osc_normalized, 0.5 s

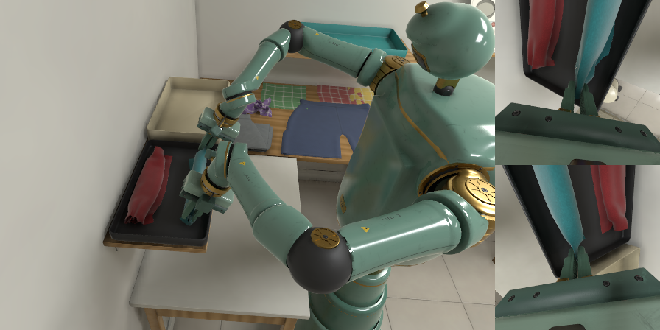R 555 -123 375, 47 0 -88, 88 0 47, 5. L 554 131 375, 47 0 -88, -88 0 -47, 11. Base. Camera 428 649 1028, -1 -74 -68, -100 -4 5

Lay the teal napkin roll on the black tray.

[0.014, 0.001, -0.105, -0.001, -0.035, -0.002, 0.91, 0.020, -0.001, -0.110, 0.000, -0.049, 0.000, 0.84, 0.000, 0.000, 0.000]
